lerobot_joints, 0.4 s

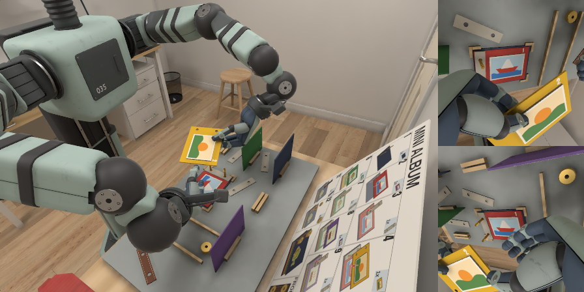R joints 108 46 57 78 47 -66 31, 490 -168 158, -32 95 0, 0 0 -100, 30, tips 13 18 105, 17 61 106, 4 61 105, -11 61 102. L joints 102 2 54 49 47 -84 24, 479 -45 162, -73 -69 -1, -1 0 100, 0, tips 12 -32 105, 16 -45 106, 3 -44 105, -11 -43 102. Torso joints 752. Base. Camera 709 -464 534, -37 68 -63, 91 42 -8
{"right_j1.pos": 107.7, "right_j2.pos": 45.7, "right_j3.pos": 56.8, "right_j4.pos": 77.8, "right_j5.pos": 46.8, "right_j6.pos": -66.0, "right_j7.pos": 31.4, "right_grip.pos": 37, "right_thumb_x.pos": 12.6, "right_thumb_y.pos": 18.3, "right_thumb_z.pos": 104.6, "right_index_x.pos": 17.2, "right_index_y.pos": 60.6, "right_index_z.pos": 105.5, "right_middle_x.pos": 3.6, "right_middle_y.pos": 60.6, "right_middle_z.pos": 105.4, "right_ring_x.pos": -10.5, "right_ring_y.pos": 61.1, "right_ring_z.pos": 102.2, "left_j1.pos": 102.0, "left_j2.pos": 1.9, "left_j3.pos": 54.1, "left_j4.pos": 49.3, "left_j5.pos": 46.9, "left_j6.pos": -83.8, "left_j7.pos": 23.8, "left_grip.pos": 0, "left_thumb_x.pos": 12.4, "left_thumb_y.pos": -32.2, "left_thumb_z.pos": 104.5, "left_index_x.pos": 15.5, "left_index_y.pos": -45.1, "left_index_z.pos": 105.6, "left_middle_x.pos": 2.9, "left_middle_y.pos": -44.1, "left_middle_z.pos": 105.0, "left_ring_x.pos": -10.7, "left_ring_y.pos": -43.1, "left_ring_z.pos": 101.9, "t1.pos": 751.7, "forward.pos": 0.0, "left.pos": 0.0, "turn_left.pos": 0.0}

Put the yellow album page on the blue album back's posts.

{"right_j1.pos": 105.1, "right_j2.pos": 46.4, "right_j3.pos": 59.8, "right_j4.pos": 78.8, "right_j5.pos": 46.4, "right_j6.pos": -65.9, "right_j7.pos": 34.7, "right_grip.pos": 25, "right_thumb_x.pos": 12.6, "right_thumb_y.pos": 22.8, "right_thumb_z.pos": 104.6, "right_index_x.pos": 17.2, "right_index_y.pos": 55.6, "right_index_z.pos": 105.5, "right_middle_x.pos": 3.6, "right_middle_y.pos": 56.1, "right_middle_z.pos": 105.4, "right_ring_x.pos": -10.5, "right_ring_y.pos": 55.6, "right_ring_z.pos": 102.2, "left_j1.pos": 101.9, "left_j2.pos": 1.5, "left_j3.pos": 53.6, "left_j4.pos": 48.7, "left_j5.pos": 46.6, "left_j6.pos": -84.6, "left_j7.pos": 24.1, "left_grip.pos": 0, "left_thumb_x.pos": 13.7, "left_thumb_y.pos": -49.7, "left_thumb_z.pos": 97.7, "left_index_x.pos": 16.2, "left_index_y.pos": -32.4, "left_index_z.pos": 100.5, "left_middle_x.pos": 3.4, "left_middle_y.pos": -40.2, "left_middle_z.pos": 103.1, "left_ring_x.pos": -10.5, "left_ring_y.pos": -42.1, "left_ring_z.pos": 101.3, "t1.pos": 751.7, "forward.pos": 0.0, "left.pos": 0.1, "turn_left.pos": 0.0}
